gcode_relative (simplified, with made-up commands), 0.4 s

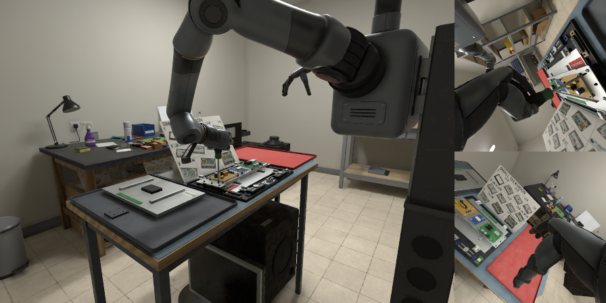R 466 -310 383, 0 0 -100, 96 28 0, 96, tips 17 -13 122, 29 106 123, 6 107 125, -18 107 121. L 508 186 194, 71 -63 -31, 68 73 9, 21, tips 16 -27 123, 25 -64 124, 6 -65 124, -14 -61 121. Base. Camera -131 809 370, 67 -71 -22, -73 -69 -1

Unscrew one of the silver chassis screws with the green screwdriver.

T2 G91 G1 X3.0 Y1.0 Z0.4 A0.0 B0.1 C-15.6 S5.1
T2 M100 (index) -0.2 -1.5 0.0
T2 M100 (ring) 0.0 1.0 -0.4
